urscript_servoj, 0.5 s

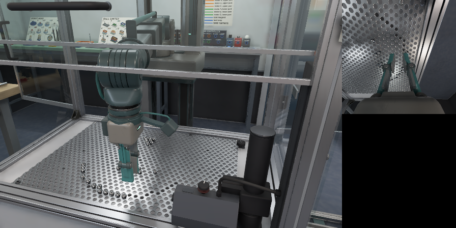R joints -15 88 169 169 0 -89 -78, 821 200 57, -1 0 -100, 100 5 -1, 19. Torso joints 614. Camera 1221 408 382, -88 -25 -39, -27 96 0
servoj([-0.2540, 1.5443, 0.169, 0.169, 0.0004, -1.5517, -1.3652])
rq_move(204)
set_torso([0.614])

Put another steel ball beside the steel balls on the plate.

servoj([-0.2490, 1.5385, 0.181, 0.181, 0.0000, -1.5389, -1.3174])
